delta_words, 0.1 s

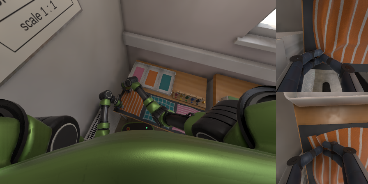R -108 862 395, 2 100 0, 96 -2 -28, 0, tips 0 -7 140, 12 9 143, -12 9 143. L -174 863 227, 0 100 0, 94 0 -35, 0, tips 0 4 142, 12 -7 144, -12 -6 144. Base. Head -3 66. Camera 877, 0 91 41, 100 0 0

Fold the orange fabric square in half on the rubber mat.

R right 0 open 41t500476506i500519503m500519503 L down 1t500486492i500512494m500511494 B500500500 E500499
